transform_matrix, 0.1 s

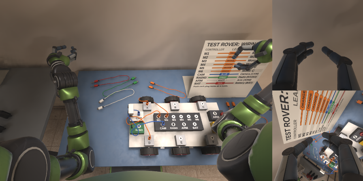R 531 -507 1165, 39 24 -89, -80 -39 -45, 24, tips 0 -22 145, 12 20 147, -12 20 146. L 650 338 1155, 96 -3 -27, 14 90 41, 21, tips 0 20 145, 12 -18 146, -12 -19 147. Base. Head -2 60. Camera 105 -9 1647, 50 -1 -87, -3 -100 0
right matrix: 0.458 -0.800 0.387 0.531 -0.888 -0.393 0.238 -0.507 -0.038 -0.453 -0.891 1.165; gripper: 0.024; thumb: 0.000 -0.022 0.145; index: 0.012 0.020 0.147; middle: -0.012 0.020 0.146
left matrix: -0.232 0.141 0.962 0.650 0.429 0.903 -0.029 0.338 -0.873 0.406 -0.270 1.155; gripper: 0.021; thumb: 0.000 0.020 0.145; index: 0.012 -0.018 0.146; middle: -0.012 -0.019 0.147
base: 0.000 0.000 0.000
head: -0.026 1.047

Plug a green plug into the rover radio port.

right matrix: 0.458 -0.800 0.388 0.530 -0.888 -0.395 0.235 -0.504 -0.034 -0.452 -0.891 1.167; thumb: 0.000 -0.021 0.145
left matrix: -0.231 0.141 0.963 0.648 0.427 0.904 -0.030 0.341 -0.874 0.404 -0.269 1.155; thumb: 0.000 0.019 0.146
base: 0.009 -0.009 -0.016
